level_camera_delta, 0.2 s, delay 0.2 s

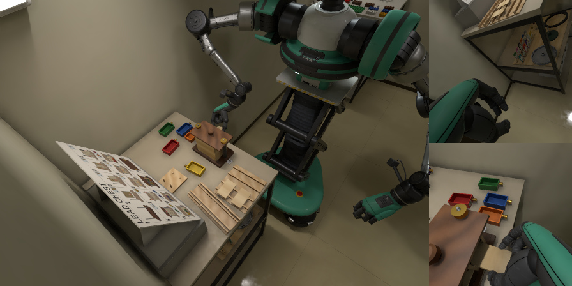R -56 806 732, -17 80 -58, -72 30 62, 26, tips 15 19 124, 15 74 125, 6 45 62, -10 42 56, -22 42 51. L 457 867 336, 0 100 0, 98 0 18, 13, tips 15 -33 124, 24 -61 125, 7 -61 125, -10 -40 66, -21 -39 60. Base. Camera 1672, -7 78 63, 100 9 0

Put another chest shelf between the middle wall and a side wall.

R493503490506501506484t501512498i502488498m500499500r500499501l501499500 L500500500t500500500i501499500m500500500r500500500l500500500 B500500500
